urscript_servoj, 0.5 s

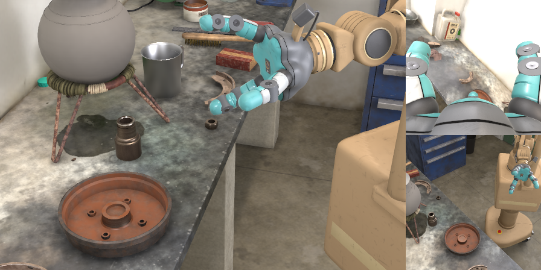R joints -82 -6 148 9 5 82, 94 455 439, 13 99 -9, 99 -13 -3, 133, tips 0 -77 120, 66 38 120, -66 38 120. Torso joints 105. Camera -555 849 838, 74 -40 -55, -48 -87 -1
servoj([-1.4247, -0.0994, 2.5796, 0.1654, 0.0896, 1.4398])
rq_move(0)
set_thumb([0.000, -0.077, 0.120])
set_index([0.066, 0.038, 0.120])
set_middle([-0.066, 0.038, 0.120])
set_torso([0.105])

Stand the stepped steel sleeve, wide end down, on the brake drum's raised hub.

servoj([-1.1068, -0.0277, 2.6051, 0.9059, 0.4571, 0.5038])
rq_move(72)
set_thumb([0.000, -0.056, 0.120])
set_index([0.049, 0.029, 0.120])
set_middle([-0.049, 0.029, 0.120])
